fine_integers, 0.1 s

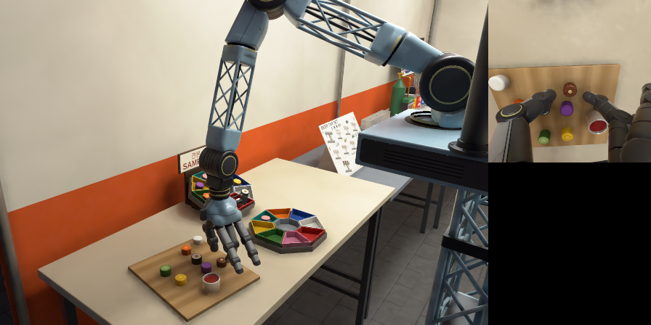R 504 347 63, -3 0 -100, -98 21 3, 48, tips 0 -36 176, 30 125 157, 0 34 178, -30 125 157. Camera -190 1100 717, 59 -73 -34, -77 -64 1
50400,34744,6325,19614,-24241,-267,4764,0,-3645,17558,3034,12466,15686,0,3449,17810,-3034,12503,15659

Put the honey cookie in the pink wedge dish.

50379,34679,4303,19659,-24295,-337,4811,0,-3659,17552,3034,12406,15759,0,3442,17817,-3034,12447,15688
